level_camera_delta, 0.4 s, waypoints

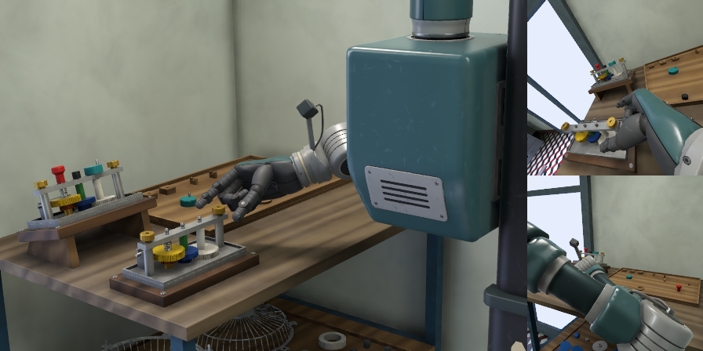R -80 428 1334, -65 45 -61, -68 0 73, 51, tips 14 3 126, 14 95 127, 6 42 71, -10 40 63, -21 40 57. Camera 518, -1 27 96, 100 3 0

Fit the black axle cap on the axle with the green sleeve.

R502500502500500500520t501484497i501510497m500501503r500500502l500500502
